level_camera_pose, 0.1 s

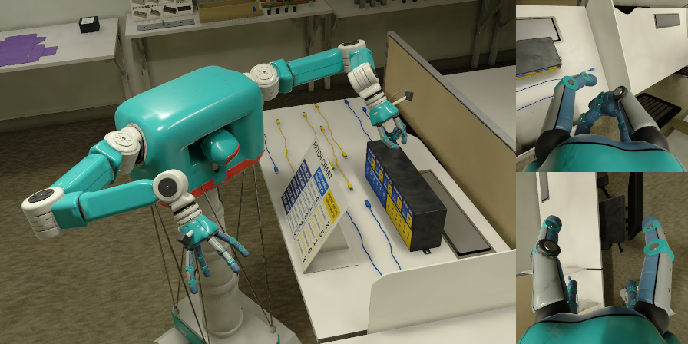R -138 838 817, 44 77 -46, -53 64 55, 126, tips 0 -73 123, 72 0 123, 0 72 123, -72 0 123. L 353 839 1288, 45 77 -46, 53 -64 -55, 0, tips 0 -15 99, 18 0 123, 0 15 77, -18 0 123. Base. Camera 2014, -4 58 81, 100 7 0
R466709454544577454447564555126t500500500i500500500m500500500r500500500 L588710572545577454553436445000t500500500i500500500m500500500r500500500 B500500500

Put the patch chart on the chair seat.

R465709454545577454447564555126 Lt500491486i500500501m500502502 B525499515
